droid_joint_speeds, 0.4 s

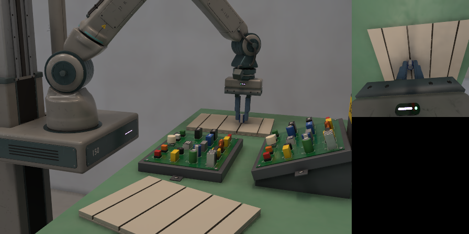R joints -18 35 17 101 -13 46 -51, 505 264 36, -1 1 -100, -100 -3 1, 16. Torso joints 440. Camera 699 -937 327, -32 92 -24, 94 33 1

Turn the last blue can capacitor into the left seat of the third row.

[0.08, -0.24, 0.01, 0.03, 0.11, 0.19, 0.06, 1.00, 0.000]
